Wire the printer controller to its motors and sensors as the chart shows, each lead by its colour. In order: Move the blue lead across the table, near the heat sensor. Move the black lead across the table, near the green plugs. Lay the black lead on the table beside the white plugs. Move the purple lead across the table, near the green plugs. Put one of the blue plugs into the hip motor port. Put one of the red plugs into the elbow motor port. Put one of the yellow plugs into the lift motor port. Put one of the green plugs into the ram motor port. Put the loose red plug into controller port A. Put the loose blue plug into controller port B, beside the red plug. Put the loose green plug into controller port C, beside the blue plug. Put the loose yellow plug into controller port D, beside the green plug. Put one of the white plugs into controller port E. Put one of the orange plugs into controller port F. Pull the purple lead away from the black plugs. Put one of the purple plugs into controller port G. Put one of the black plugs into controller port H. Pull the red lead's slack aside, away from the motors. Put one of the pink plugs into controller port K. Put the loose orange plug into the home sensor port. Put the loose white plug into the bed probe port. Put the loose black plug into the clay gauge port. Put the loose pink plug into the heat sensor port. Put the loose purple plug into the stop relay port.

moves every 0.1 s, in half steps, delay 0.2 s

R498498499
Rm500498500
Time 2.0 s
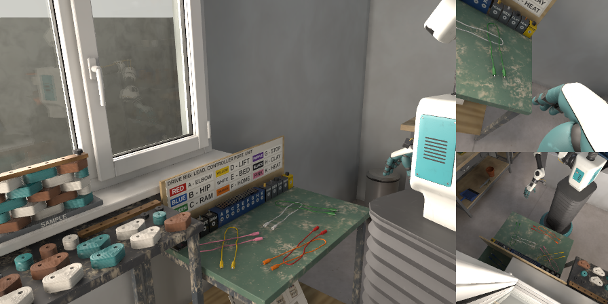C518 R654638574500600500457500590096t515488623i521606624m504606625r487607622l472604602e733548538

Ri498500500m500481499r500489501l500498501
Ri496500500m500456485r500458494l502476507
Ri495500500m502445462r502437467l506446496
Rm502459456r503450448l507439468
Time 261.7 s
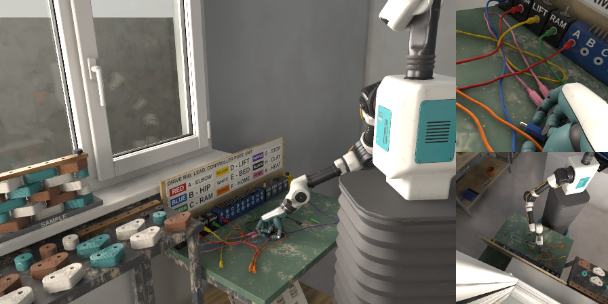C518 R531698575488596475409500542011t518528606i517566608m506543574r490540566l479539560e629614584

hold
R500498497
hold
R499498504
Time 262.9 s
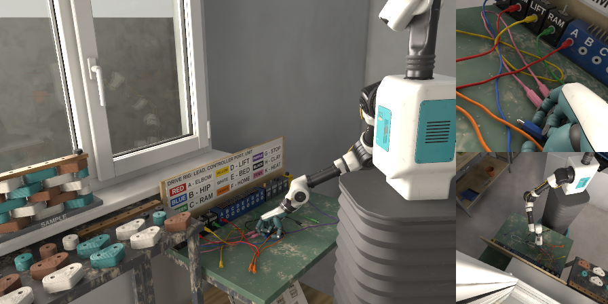C518 R531699576488596475409500542011t518528606i517565607m506543574r490540566l479539560e628614584

R494498498
R496498499i501496501
Ri500495501
R500498500t500502500i500501500
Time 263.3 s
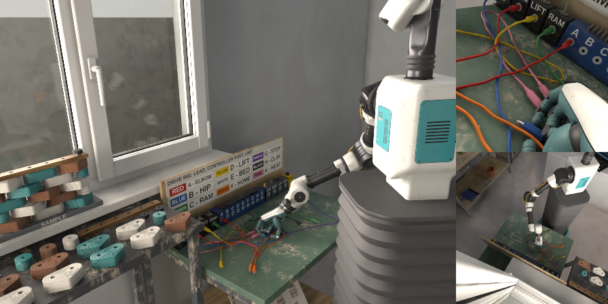C518 R531699577488596475409500542006t518532607i518562608m506543574r490540566l479539560e628615583

Rt500502500
Rt500503500i500502499
Rt500504500
hold
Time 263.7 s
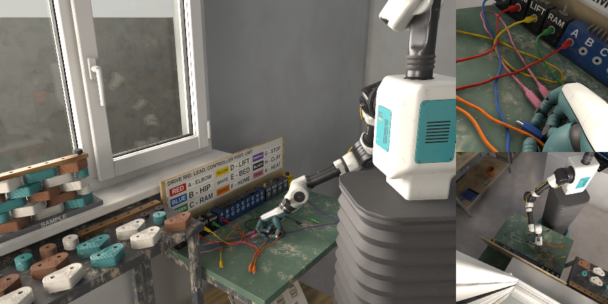C518 R531699577488596475409500542005t518534607i518563608m506543574r490540566l479539560e628614584

hold
hold
hold
Rt500501498i500495498l500500499
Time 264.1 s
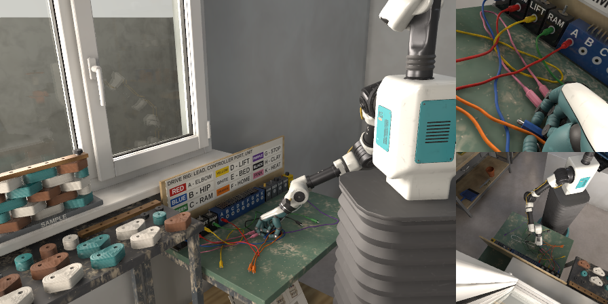C518 R531699577488596475409500542003t518536607i518564608m506543574r490540566l479539560e628614584

Rt501509494i502488494m500500497r500500498l500500498
Rt502517488i504481489r500500497l501500497
Rt503521487i505479487m500500497r500500497
Rm500500497r500500497l501501497
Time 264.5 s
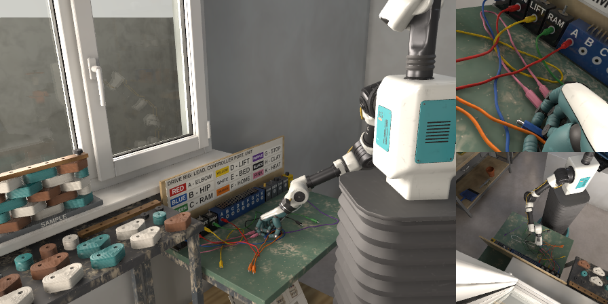C518 R531699577488596475409500542000t518538604i518561607m506543572r490540565l479539558e628614584

R500496497i504481488m500500497r500500497
Rt502520487m500500497r500500497l500500498
Rt503520486i505480487m500500497r500500497l500500498
hold
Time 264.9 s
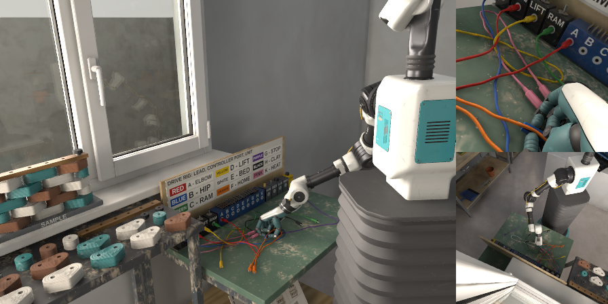C518 R531699577488596475409500542000t518538605i518560607m506543569r490540561l479540555e628614584

Rt503520486m500500498r500500498l500500498
Rt502516490i504483490m500500499r500501500l501500500
R500496497t500504497i501494496m500500504r500500502l500500503
Rt499492501i499503500m500499507r499501505l500499503
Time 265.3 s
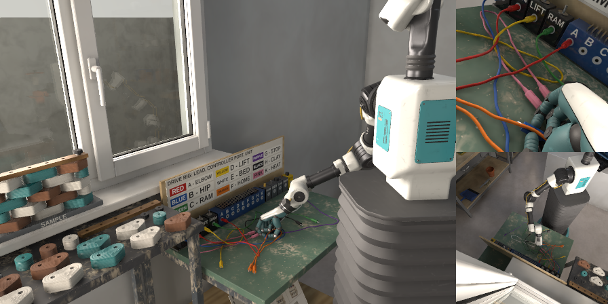C518 R531699577488596475409500542000t518539605i518560607m507544566r490540559l479540553e628614584

Rt499489502i499506500m500500507l500499506
Rt500489503i499507501m500501505r500500504
Rt500494501i499504501m500501502
Rt500499499r500500502
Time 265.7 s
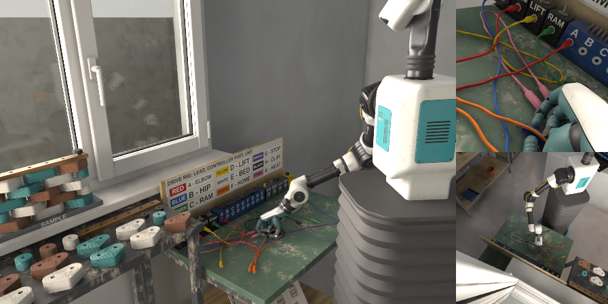C518 R531699577488596475409500542008t517531606i518564607m507543573r490540563l479539558e628614584

Ri500499500m499500501
hold
R500496497
R500490497
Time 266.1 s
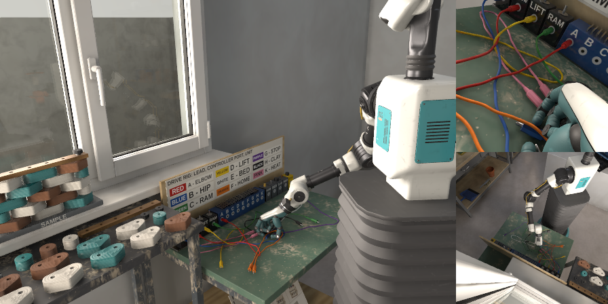C518 R531699577488596475409500542012t517528606i517566608m506543574r490540566l479539560e628614584

R498480499
R495466507503502500500
R492454514503506500500
R489454526501514498500
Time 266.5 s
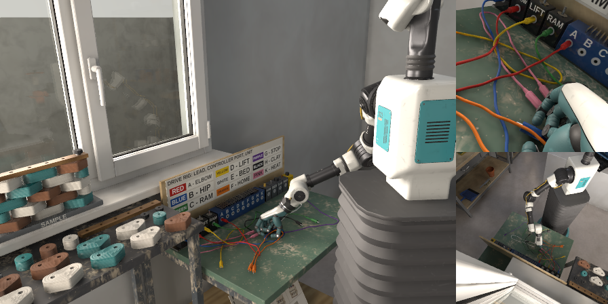C518 R531697577488596475410500543012t517528606i517566608m506543574r490540566l479539560e628612586

R488462538501522498500
R488476538500528500500
R489488529499528502500
R490504515499520502500
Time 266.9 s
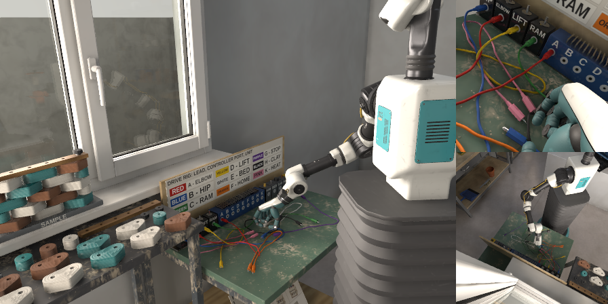C518 R529689583486596478415500552012t517528606i517566608m506543574r490540566l479539560e626606593

R492514501500510500500
R495514497
R498504496
R500498497500500500500
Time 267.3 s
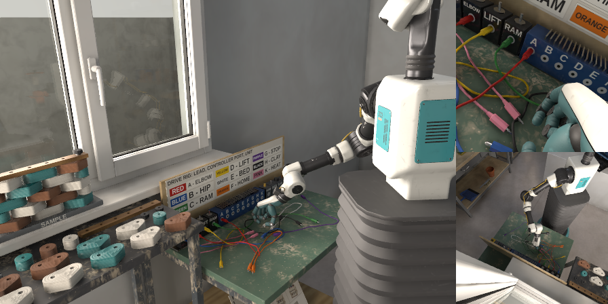C518 R527690586483596479422500562012t517528606i517566608m506543574r490540566l479539560e625608590

hold
hold
R492506501
R484514501500498500500
R487514498
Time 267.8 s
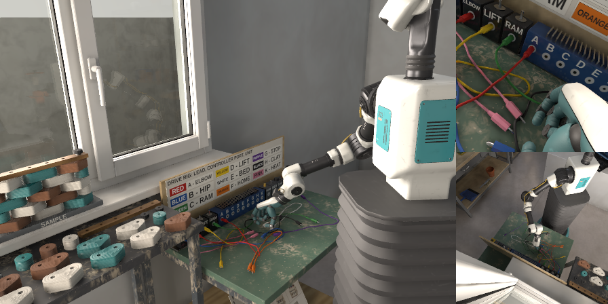C518 R526691586483596478422500562012t517528606i517566608m506543574r490540566l479539560e625609590

R497510493500498500500
R504506488
R508506481
R510502478
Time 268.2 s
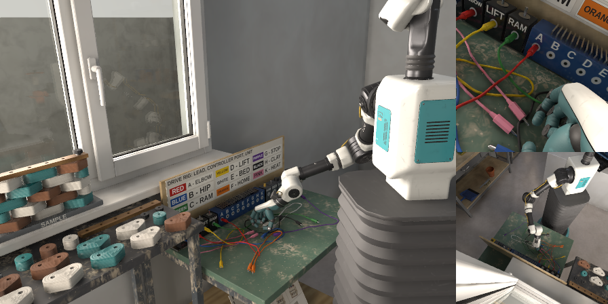C518 R525694586483596478421500561012t517528606i517566608m506543574r490540566l479539560e624612587

R512498476
R512496476
R512498476
R509498480
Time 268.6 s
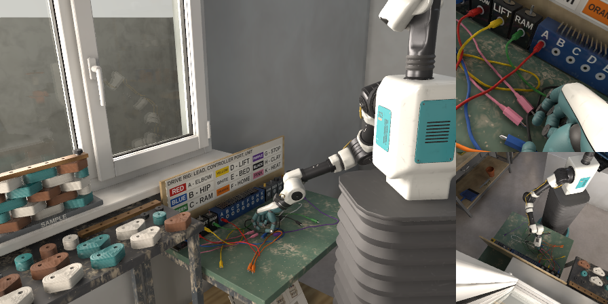C518 R527695581483596478421500561012t517528606i517566608m506543574r490540566l479539560e626612586

R507498483
hold
hold
hold
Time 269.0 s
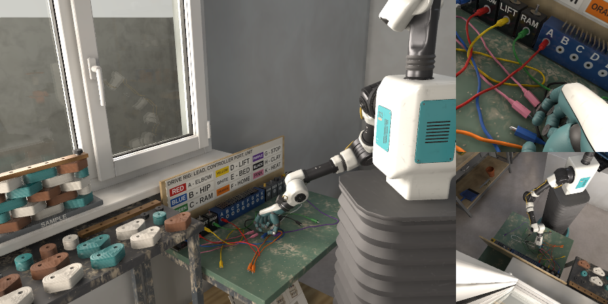C518 R529695579483596478421500561012t517528606i517566608m506543574r490540566l479539560e627613585

R500500497
R501504498
R501510498
R500512500
R498510499
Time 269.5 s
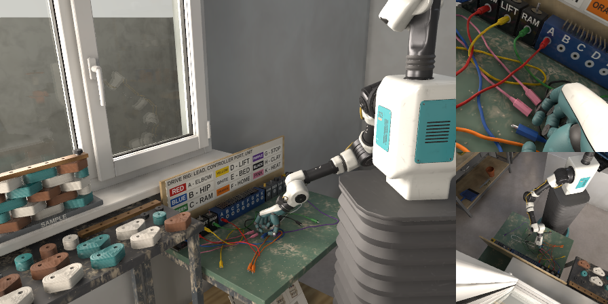C518 R529696579483596478421500561012t517528606i517566608m506543574r490540566l479539560e627614585

R500508497
hold
R500502497
hold
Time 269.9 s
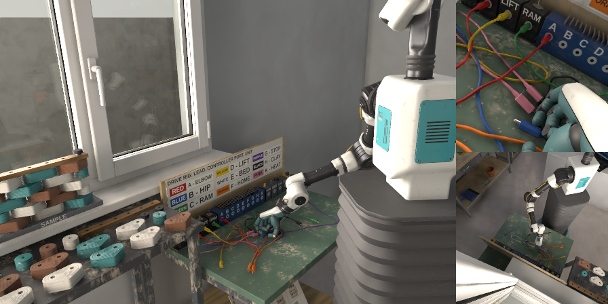C518 R529698579483596478421500561011t517528606i518565607m506543574r490540566l479539560e627615583

hold
hold
R496500499t500505500i500496500
R494500501
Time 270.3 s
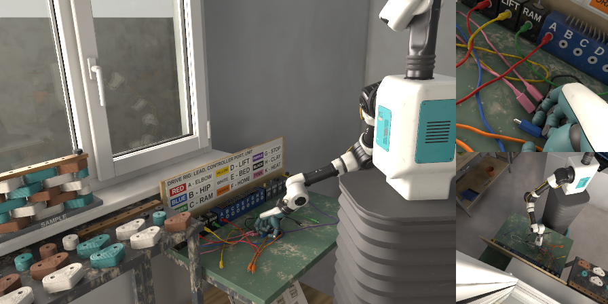C518 R529698579483596478421500561011t517528606i518565607m506543574r490540566l479539560e627615583

Ri500496500
Rt500502500i500496501
R500500500i500496501
Rt500498500i500496500
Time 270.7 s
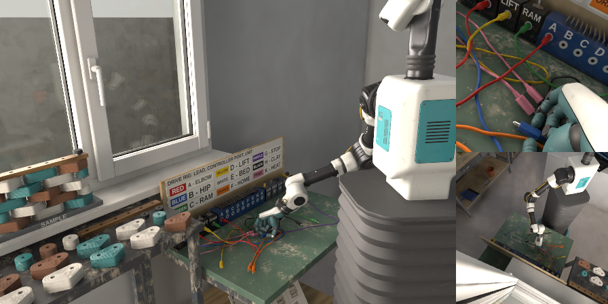C518 R528698579483596478421500561004t517533606i518561607m506543574r490540566l479539560e626615583

Rt500500499i500498499
Rt501509496i502491496m501500498r500500498l500501498
Rt502518491i503485491m501500497r500500497l501500497
Rt503524486i504480487m500500497l501500497
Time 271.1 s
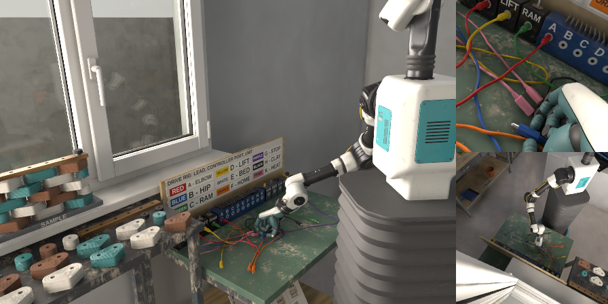C518 R528698579483596478421500561003t517533606i519558607m506543574r490540565l479539559e626615583

Rt503523485m500500497r500500497l501500497
Ri504480486m500500497r500500497
Rt504522486m500500497l500500498
Rt504522485i505479485m500500497r500501497l500500498
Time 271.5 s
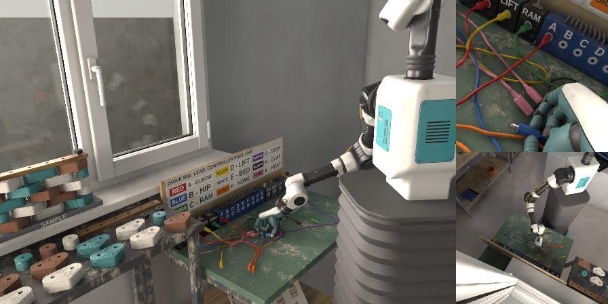C518 R528698579483596478421500561000t517536606i519557607m506543570r490540561l479539556e626615583

Rt504522485m500500497l500501498
hold
Ri505478485m500500497r500501498l500501498
hold
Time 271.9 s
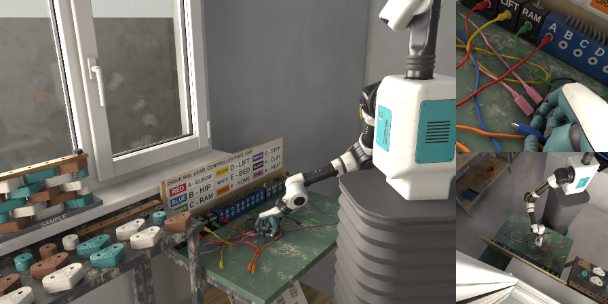C518 R528698579483596478421500561000t517536606i518557607m506543566r490541559l479540553e626615583

hold
R500492500t504523484i505478484m500501499r500501499l500501499
R498482499498502499500
R494468501492512497500
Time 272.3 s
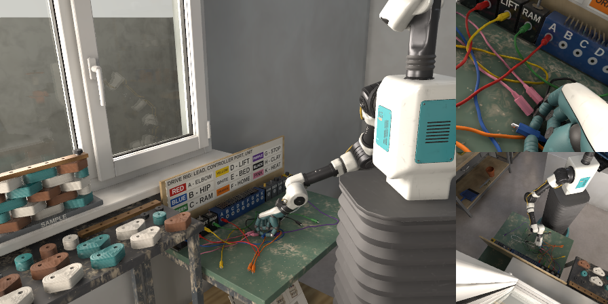C518 R528698579483596478421500561000t517536606i519557608m506544564r490542557l478541552e626615583

R491458503485524497500
R485458507476536496500
R483468507471546497500
R480474508468552497500
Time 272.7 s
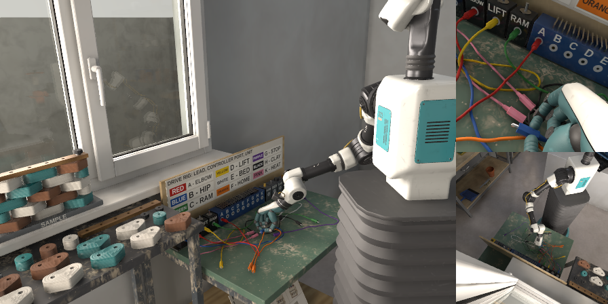C518 R527691580481594472431507572000t517536606i519557608m506544563r490542556l478541551e625611587

R483480507467554494500
R483482507467556494500
R484484506469556495500
R482484505471556497500
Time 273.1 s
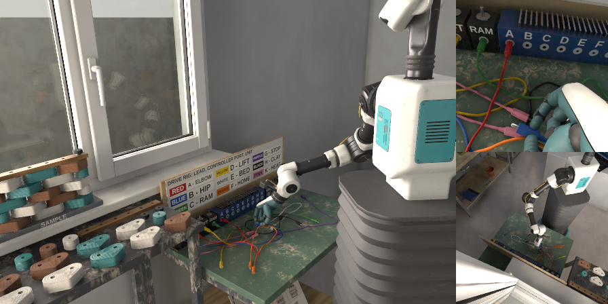C518 R523687581471587460461527588000t517536606i519557608m506544563r490542556l478541551e621611589

R483486503471556497500
R483488503471556497500
R484488506472558495500
R483488507473558496500
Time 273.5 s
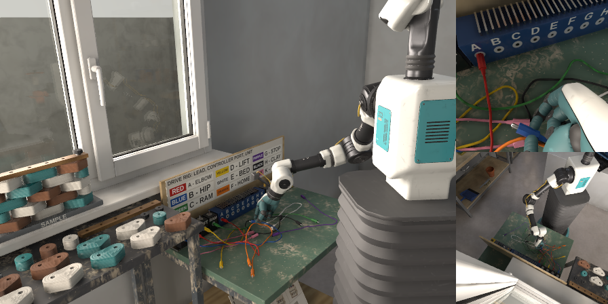C518 R519685582456579457496546589000t517536606i519557608m506544563r490542556l478541551e617612588

R481488506475558494500
R482492505475556494500
R481492506476554496500
R479496512482546495500
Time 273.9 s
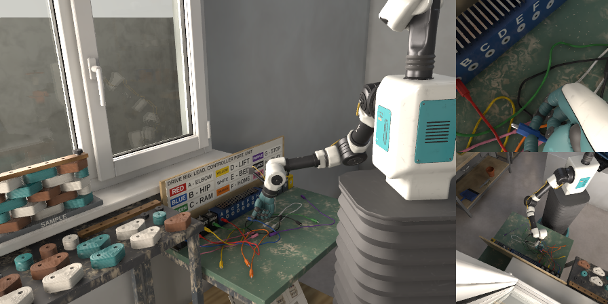C518 R515683584443573463531561573000t517536606i519557608m506544563r490542556l478541551e611614587

R475498514486538495500
R477502516491524496500
R481504513496512499500
R489502509
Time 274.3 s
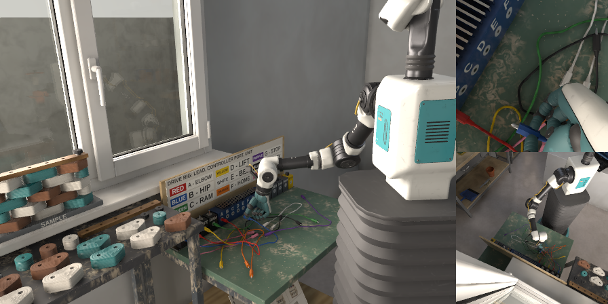C518 R510683587436572472551567555000t517536606i519557608m506544563r490542556l478541551e605615585

hold
hold
hold
hold
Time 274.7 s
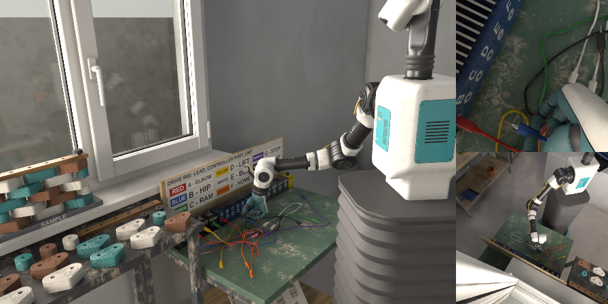C518 R508684589436571472551567554000t517536606i519557608m506544563r490542556l478541551e604615584

hold
R491498506
R481498516
R469502527498500499500
R465508532
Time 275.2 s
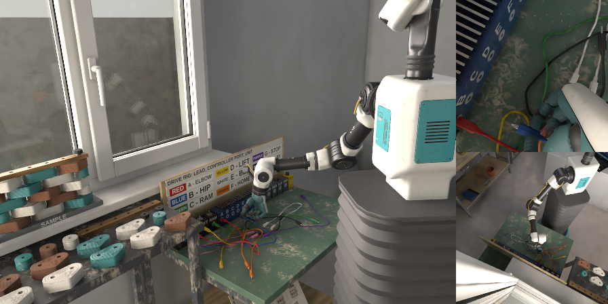C518 R507684590436571472551567554000t517536606i519557608m506544563r490542556l478541551e602615584

R464514531
R468518529501502498500
R474518523
R480516518
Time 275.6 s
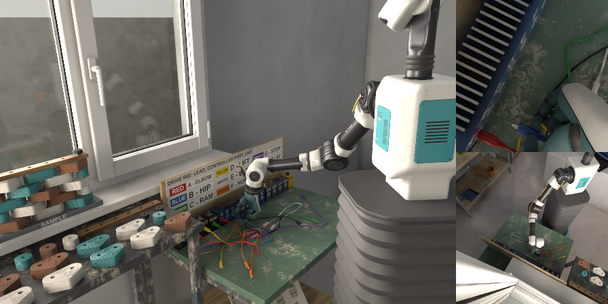C518 R500687597436572472552567553000t517536606i519557608m506544563r490542556l478541551e593615581

R486508512500500500500
R490502508
R489496509
R490498510
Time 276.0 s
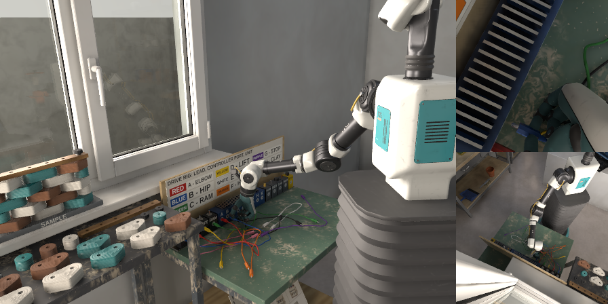C518 R496690600437572472552567553000t517536606i519557608m506544563r490542556l478541551e588615580

R493496507
hold
hold
hold
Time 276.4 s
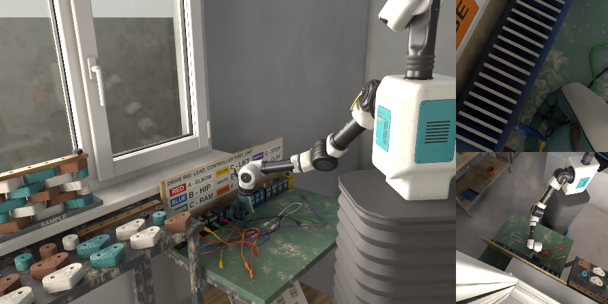C518 R495690601436572472552567553000t517537606i519557608m506544563r490542556l478541551e585614579

R495496504498506496500
R490494508493512493500
R486492510491514491500
R485492511491514491500
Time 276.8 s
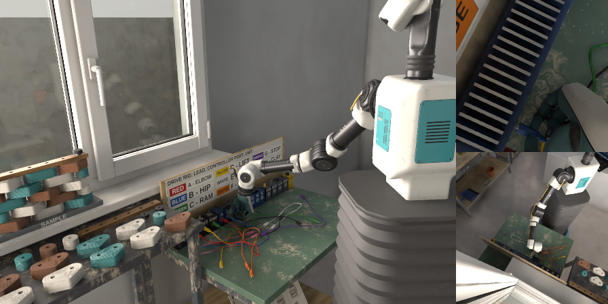C518 R495690602437573473556567550000t517537606i518557608m506544563r490542556l478541551e583614579

R484494513493512493500i505477483m500501499r499501499
R482494515496510495500
hold
hold
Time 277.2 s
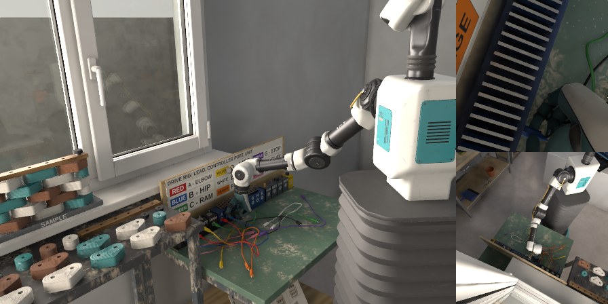C518 R493690603439575474563566541000t515537606i518558609m506545563r490543556l478541551e577611578

R494494505505494503500
R499496502507488507500
R503498500508486510500
R505498496508486510500
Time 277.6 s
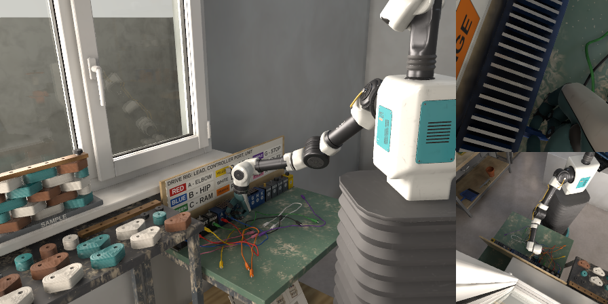C518 R493690603438574474561566544000t515537606i519558609m506545562r490543556l478541551e578612578

R503496495505490506500
R502496497
hold
hold
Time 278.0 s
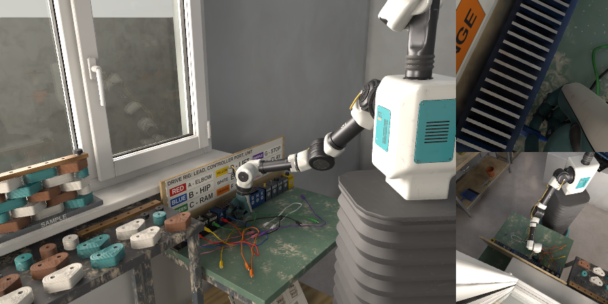C518 R494690603437572472554567551000t517537606i519557608m506545562r490543556l478541551e583613579

hold
hold
R502496497
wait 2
Rt502515491i503485491
R504496498t500503499i500497499
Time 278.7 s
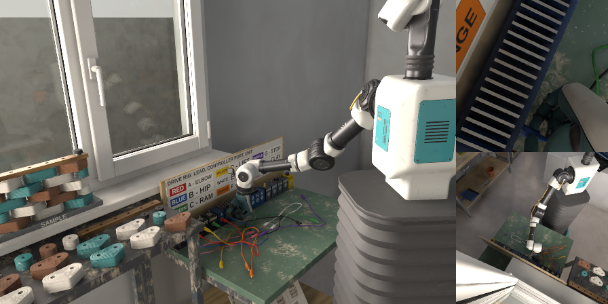C518 R494690603437572472554567551000t517536606i519557608m506545562r490543556l478541551e583613579

Rt500498500i500501500
Rt500496500i500504500
Rt500493500i500508499m500499502r500499501l500499501
R502496497t499484499i498519498m500499505r500499502l501498503
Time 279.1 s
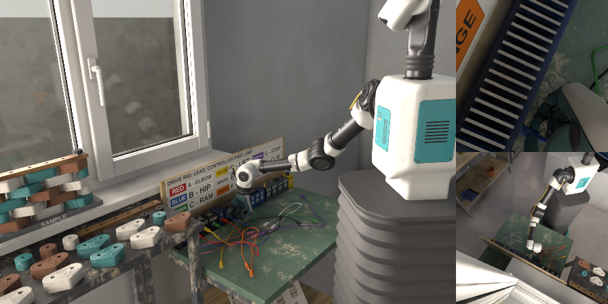C518 R494690603437572472554567551002t517534607i518558609m506545562r490543556l478541551e583613579

Rt499488500i498515499m500499506r500498506l501498505
Rt499491501i498508499m500500506r500499504
Rt500497500m500500506r500499507
Rt500499500i500499500m500499505l500500502
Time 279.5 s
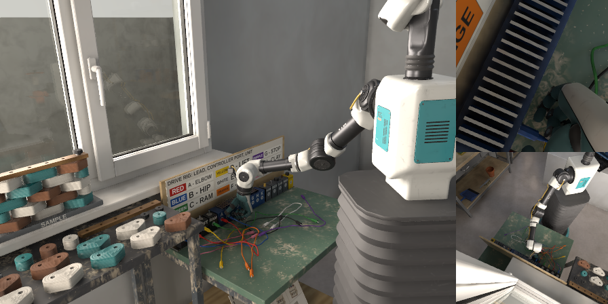C518 R494690602437572472555567551024t516521606i517575607m506544568r490541560l479539555e583613579

Rr500499503
Rm500500502r500500502l500500502
R506492499r500500501
R512486504l501500502
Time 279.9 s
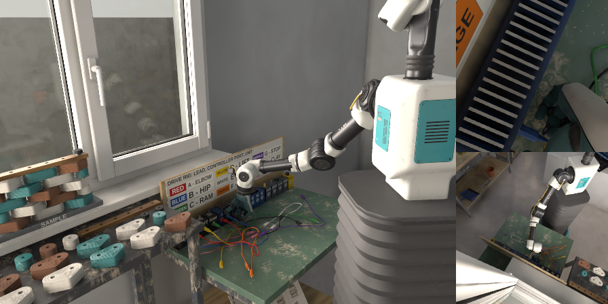C518 R494690602437572472555567551025t516519606i516575607m506543573r490540565l478539557e583613579

R525480510497502505500
R539476515492506511500
R550474515485510519500
R554472513477514526500
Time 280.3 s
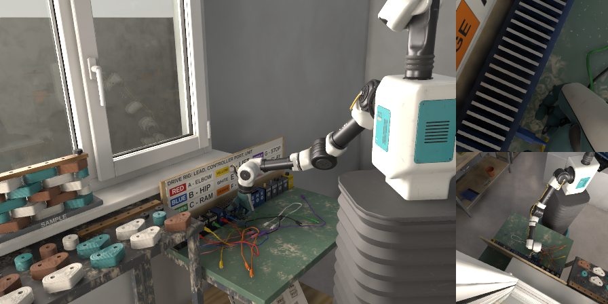C518 R497687604435571472554569549025t516519606i516575607m506544574r490540566l479539559e590613583

R552472512472518529500
R549474510468522529500
R546476508466526528500
R547478506464532526500
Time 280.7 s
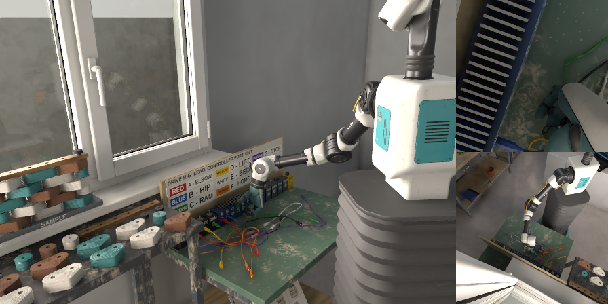C518 R507682607422554470545583532025t516519606i516575607m506544574r490540566l479539559e606609591

R549482503461536524500
R553488501461540521500
R555492502459544517500
R555494502458548515500
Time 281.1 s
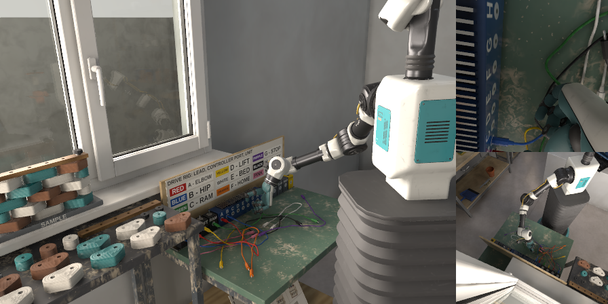C518 R515678608408533478534594500025t516519606i516575607m506544574r490540566l479539559e620604595

R555494504458550512500
R555496504456552511500
R553496505458552507500
R548496504461550507500
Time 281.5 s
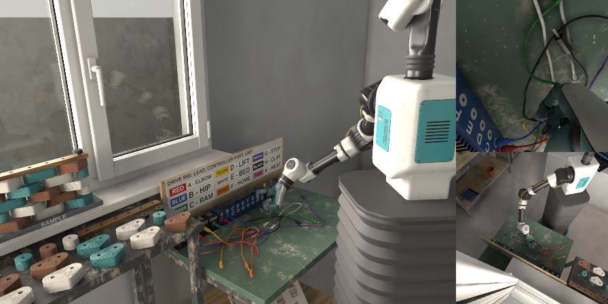C518 R526676610402522502520591464025t516519606i516574607m506544574r490540566l479539559e632600595

R542496503466546503500
R533498501470538501500
R523498499477530498500
R513498499486520500500
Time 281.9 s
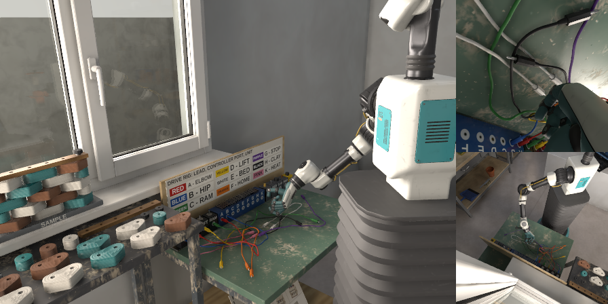C518 R536676613407523529501579438025t516519606i516574607m506544574r490540566l479539559e640596595

R506498499491512499500
R501498498
hold
hold
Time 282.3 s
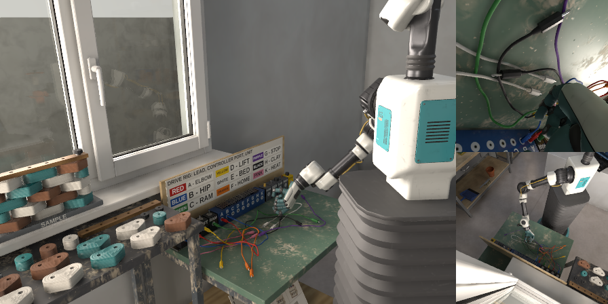C518 R539676613411527537493572431025t516519606i516574607m506544574r490540566l479539559e642595595

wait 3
R498496499
R497496500
hold
R498496499
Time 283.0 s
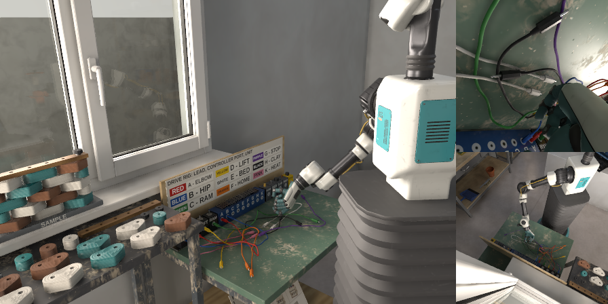C518 R539677613411527537493572431025t516519606i516574607m506544574r490540566l479539559e642595595

hold
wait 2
R500494500498502499500
R499494504496508499500
R501494508491514499500
